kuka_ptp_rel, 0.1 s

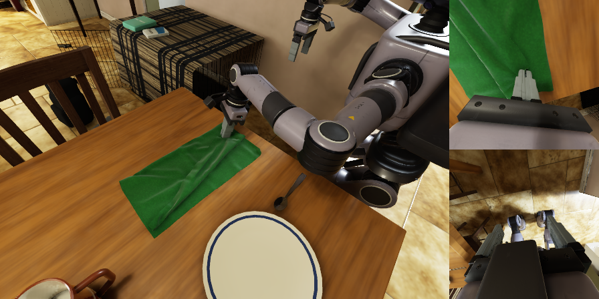R joints 103 6 -85 86 103 -97 81, 403 18 889, 0 0 -100, 0 -100 0, 94. L joints 60 89 -61 112 -101 88 83, 368 487 777, 9 15 -98, 86 -50 0, 2. Torso joints 208. Camera 40 888 1278, 42 -51 -75, -73 -68 6

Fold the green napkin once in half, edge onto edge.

R: PTP_REL {A1 0.02, A2 0.04, A3 0.02, A4 0.09, A5 0.01, A6 0.01, A7 0.05}
L: PTP_REL {A1 0.60, A2 0.74, A3 0.71, A4 0.65, A5 1.00, A6 1.02, A7 1.88}
L: GRIP(0.0)
